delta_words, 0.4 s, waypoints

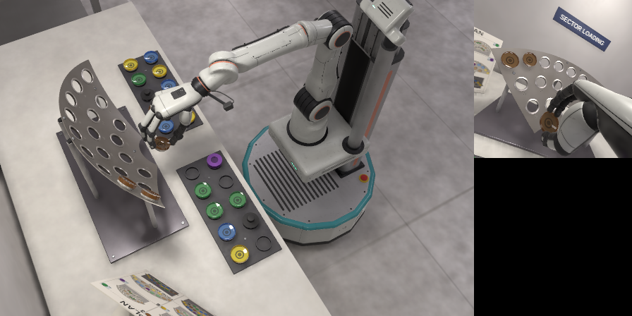R -225 1234 850, -32 90 -30, -85 -42 -31, 46, tips 21 32 176, 34 99 178, 9 99 177, -15 61 79, -31 59 72. Base. Camera 2254, 0 84 54, 100 0 0

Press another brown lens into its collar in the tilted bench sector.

R left 76 up 56 away 13 tipnear 16 cw 19 tipleft 11 close 15t503537489i497480495m499484495r500500500l501500500 B500500500
